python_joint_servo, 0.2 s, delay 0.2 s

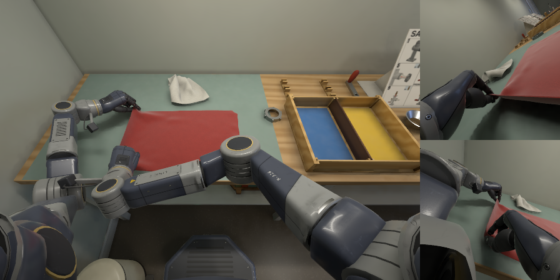R joints -35 62 -85 68 5 -80 120, 388 309 892, 26 41 -87, 96 -5 26, 0, tips 16 43 122, 17 51 124, 6 45 63, -10 43 56, -22 42 51. L joints 41 51 -27 37 94 -75 -90, 644 311 890, 37 -46 -81, -52 62 -59, 0, tips 13 -42 125, 17 -51 126, 6 -45 63, -10 -43 56, -22 -41 51. Torso joints 580. Base. Head 0 55. Camera 106 3 1430, 57 0 -82, 0 -100 0
right.servo_j([-0.609, 1.089, -1.484, 1.186, 0.079, -1.398, 2.095])
right.gripper.move(0.000)
right.move_thumb(0.016, 0.043, 0.122)
right.move_index(0.017, 0.051, 0.124)
right.move_middle(0.006, 0.045, 0.063)
right.move_ring(-0.010, 0.043, 0.056)
right.move_little(-0.022, 0.042, 0.051)
left.servo_j([0.716, 0.891, -0.470, 0.654, 1.644, -1.305, -1.567])
left.gripper.move(0.000)
left.move_thumb(0.013, -0.042, 0.125)
left.move_index(0.017, -0.051, 0.126)
left.move_middle(0.006, -0.045, 0.063)
left.move_ring(-0.010, -0.043, 0.056)
left.move_little(-0.022, -0.041, 0.051)
torso.move(0.580)
base.move(0.000, 0.000, 0.000)
head.move(0.000, 0.958)

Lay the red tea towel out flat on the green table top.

right.servo_j([-0.609, 1.087, -1.481, 1.184, 0.076, -1.389, 2.101])
right.move_thumb(0.019, 0.068, 0.110)
right.move_index(0.022, 0.026, 0.109)
right.move_ring(-0.011, 0.043, 0.056)
right.move_little(-0.021, 0.042, 0.051)
left.servo_j([0.718, 0.895, -0.469, 0.649, 1.644, -1.309, -1.569])
left.move_thumb(0.019, -0.079, 0.108)
left.move_index(0.024, -0.017, 0.106)
left.move_little(-0.021, -0.041, 0.052)
